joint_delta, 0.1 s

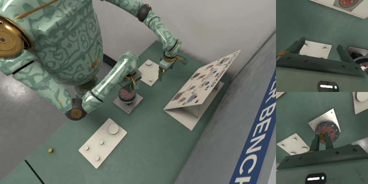R joints 40 9 -60 103 161 145 -141, 359 -16 133, 0 0 -100, -48 -88 0, 19. L joints 54 29 -61 83 92 -112 -115, 493 186 112, 0 0 -100, -27 -96 0, 108. Torso joints 437. Base. Camera 582 -405 806, -22 49 -84, 91 41 -1

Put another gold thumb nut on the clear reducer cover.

R481493516494477504474491 L499500500499499501499500 B500500500
